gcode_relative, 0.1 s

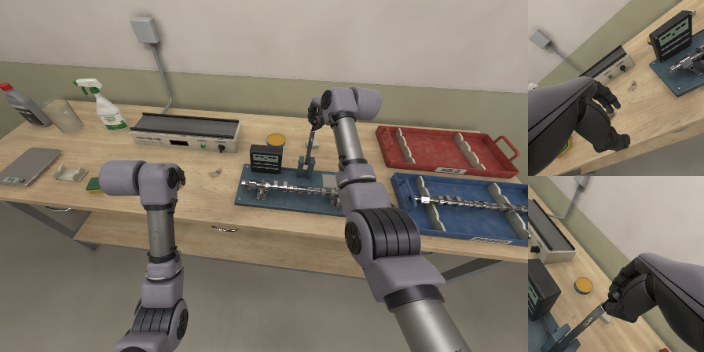R 833 -174 256, 26 9 -96, 92 29 28, 18, tips 15 28 124, 22 62 126, 5 61 125, -12 59 122, -31 61 109. L 607 267 171, 0 0 -100, -100 0 0, 50, tips 15 -14 124, 23 -79 125, 5 -79 125, -14 -80 121, -35 -80 110. Base. Head 0 51. Camera 236 0 700, 63 0 -78, 0 -100 0

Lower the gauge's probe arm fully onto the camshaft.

T1 G91 G1 X0.0 Y0.0 Z0.0 A0.0 B0.0 C0.0 S1.8
T1 M100 (thumb) 0.0 -4.3 0.1
T1 M100 (index) 0.9 5.0 -0.8
T1 M100 (middle) 0.0 -1.4 0.1
T1 M100 (ring) 0.1 -1.2 0.0
T1 M100 (little) 0.3 -1.4 0.0
T2 G91 G1 X0.0 Y0.0 Z0.0 A0.0 B0.0 C0.0 S49.8
